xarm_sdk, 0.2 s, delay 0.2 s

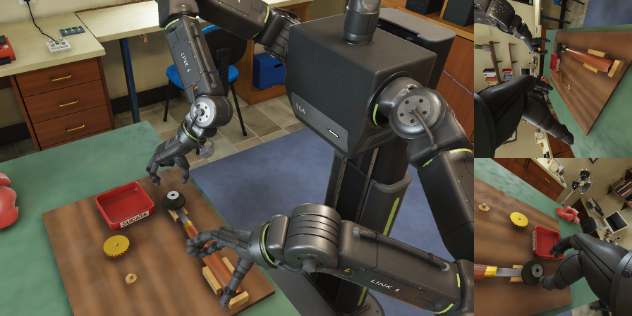R 453 -101 108, 0 0 -100, 87 -50 0, 47, tips 13 11 104, 20 70 106, 5 72 105, -8 33 55, -18 33 50. L 515 219 178, 64 -6 -76, 9 100 0, 81, tips 13 10 103, 18 -89 104, 3 -90 105, -11 -90 102, -24 -88 86. Base. Camera 684 566 723, -41 -67 -62, -86 51 1
right.set_servo_cartesian([453.3, -101.3, 107.6, -179.9, 0.2, 59.9])
right.set_gripper_position(496)
right.move_thumb(12.8, 11.2, 104.5)
right.move_index(19.8, 70.1, 105.6)
right.move_middle(5.2, 71.5, 105.0)
right.move_ring(-8.3, 33.5, 55.4)
right.move_little(-18.1, 32.9, 49.6)
left.set_servo_cartesian([514.5, 218.9, 178.1, 179.9, 40.2, 174.6])
left.set_gripper_position(850)
left.move_thumb(12.7, 10.4, 103.3)
left.move_index(17.7, -89.1, 104.2)
left.move_middle(3.3, -89.5, 105.2)
left.move_ring(-10.5, -90.1, 102.1)
left.move_little(-23.6, -87.9, 85.7)
base.move(0.0, 0.0, 0.0)

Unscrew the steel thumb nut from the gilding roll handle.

right.set_servo_cartesian([453.6, -101.1, 107.1, -180.0, 0.2, 59.9])
right.set_gripper_position(547)
right.move_thumb(12.8, 7.2, 104.5)
right.move_index(19.8, 71.2, 105.6)
right.move_middle(5.2, 72.3, 105.3)
right.move_ring(-8.3, 33.4, 54.9)
right.move_little(-17.1, 32.8, 50.1)
left.set_servo_cartesian([514.8, 219.2, 177.9, 179.8, 40.2, 174.6])
left.move_thumb(12.6, 10.3, 103.3)
left.move_index(17.8, -89.0, 104.3)
base.move(-0.2, 0.1, 0.0)
